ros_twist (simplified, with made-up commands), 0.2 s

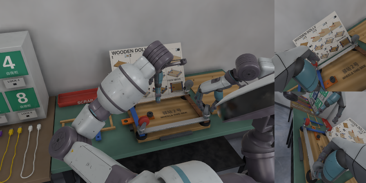R 603 -148 127, 1 0 -100, 61 79 1, 18, tips 23 37 153, 30 75 154, 5 74 154. L 688 86 213, 0 0 -100, -100 0 0, 119, tips 21 14 152, 30 -130 154, 6 -130 154. Base. Camera -89 341 771, 80 -19 -57, -25 -97 -3

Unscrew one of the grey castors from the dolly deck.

right_twist: {linear: {x: -0.007, y: -0.009, z: 0.005}, angular: {x: 0.01, y: 0.00, z: 0.72}}
right_gripper: {position: 0.003}
right_thumb: {thumb_x: 0.000, thumb_y: 0.000, thumb_z: 0.000}
right_index: {index_x: 0.000, index_y: 0.000, index_z: 0.000}
right_middle: {middle_x: 0.000, middle_y: 0.000, middle_z: 0.000}
left_twist: {linear: {x: 0.000, y: 0.000, z: 0.000}, angular: {x: 0.00, y: 0.00, z: 0.00}}
left_gripper: {position: 0.119}
left_thumb: {thumb_x: 0.000, thumb_y: 0.000, thumb_z: 0.000}
left_index: {index_x: 0.000, index_y: 0.000, index_z: 0.000}
left_middle: {middle_x: 0.000, middle_y: 0.000, middle_z: 0.000}
cmd_vel: {linear: {x: 0.000, y: 0.000}, angular: {z: 0.00}}
